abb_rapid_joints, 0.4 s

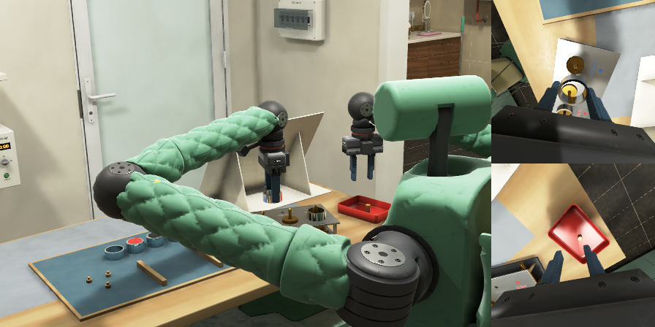R joints 117 97 -95 133 -78 107 84, 450 -520 121, 0 0 -100, -71 -71 0, 40. L joints 101 11 -82 109 104 -96 147, 556 -191 148, -1 0 -100, 73 -68 -1, 50. Torso joints 503. Camera -335 1214 737, 55 -79 -29, -83 -56 -3
T_ROB_R: MoveAbsJ [116.7,96.5,-95.3,133.3,-77.8,107.2,83.8], vmax, fine, tool0;
T_ROB_R: g_MoveTo 39.8;
T_ROB_L: MoveAbsJ [101.3,11.0,-82.1,109.2,103.8,-95.6,146.8], vmax, fine, tool0;
T_ROB_L: g_MoveTo 50.3;
Set_torso [503.2];

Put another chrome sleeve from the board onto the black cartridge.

T_ROB_R: MoveAbsJ [116.7,96.4,-95.3,133.3,-77.7,107.2,83.9], vmax, fine, tool0;
T_ROB_L: MoveAbsJ [100.4,7.2,-83.0,109.8,102.6,-93.9,150.7], vmax, fine, tool0;
T_ROB_L: g_MoveTo 40.4;
